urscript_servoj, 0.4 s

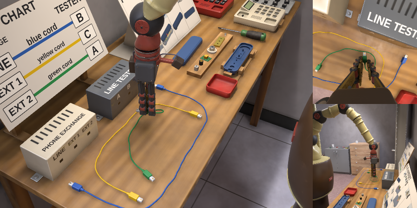R joints -11 31 31 88 0 30 -7, 601 112 59, 0 0 -100, 32 -95 0, 13. Torso joints 305. Camera 254 766 716, 33 -68 -66, -90 -45 1
servoj([-0.1929, 0.5452, 0.5325, 1.5373, -0.0040, 0.5237, -0.1244])
rq_move(230)
set_torso([0.305])

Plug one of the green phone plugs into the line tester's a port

servoj([-0.1912, 0.6012, 0.5052, 1.4626, 0.0141, 0.5619, 0.2316])
rq_move(255)
